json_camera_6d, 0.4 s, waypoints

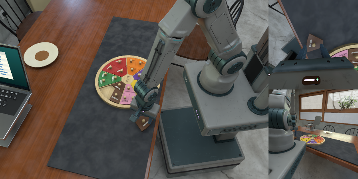R 43 127 976, 0 57 82, -90 -36 25, 46. Base. Camera 1661, -1 -57 -82
{"arm": {"position": [0.043, 0.127, 0.976], "rotation": [-0.438, 0.740, -0.511, -0.899, -0.358, 0.253], "gripper": 0.046}, "base": [0.000, 0.000, 0.000]}

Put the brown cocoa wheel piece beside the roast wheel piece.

{"arm": {"position": [0.041, 0.138, 0.992], "rotation": [-0.438, 0.739, -0.512, -0.899, -0.357, 0.254], "gripper": 0.046}, "base": [0.000, 0.000, 0.000]}
